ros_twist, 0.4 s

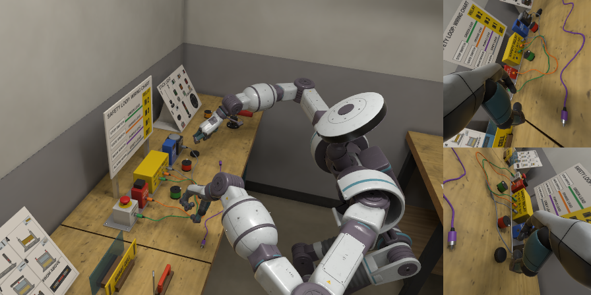R 719 -416 905, 39 -23 -89, 63 77 8, 15, tips 24 33 133, 26 83 135, 9 54 92. L 719 160 927, 37 19 -91, -56 83 -5, 15, tips 24 -33 133, 26 -83 135, 9 -54 92. Base. Camera 638 1125 1838, -2 -85 -53, -100 -3 8

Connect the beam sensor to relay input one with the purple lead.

right_twist: {linear: {x: -0.089, y: 0.036, z: 0.003}, angular: {x: 0.00, y: 0.04, z: -0.70}}
right_gripper: {position: 0.015}
right_thumb: {thumb_x: 0.000, thumb_y: 0.000, thumb_z: 0.000}
right_index: {index_x: 0.000, index_y: 0.000, index_z: 0.000}
right_middle: {middle_x: 0.000, middle_y: 0.000, middle_z: 0.000}
left_twist: {linear: {x: -0.057, y: 0.022, z: -0.022}, angular: {x: 0.03, y: 0.00, z: 0.67}}
left_gripper: {position: 0.015}
left_thumb: {thumb_x: 0.000, thumb_y: 0.000, thumb_z: 0.000}
left_index: {index_x: 0.000, index_y: 0.000, index_z: 0.000}
left_middle: {middle_x: 0.000, middle_y: 0.000, middle_z: 0.000}
cmd_vel: {linear: {x: 0.000, y: 0.000}, angular: {z: 0.000}}
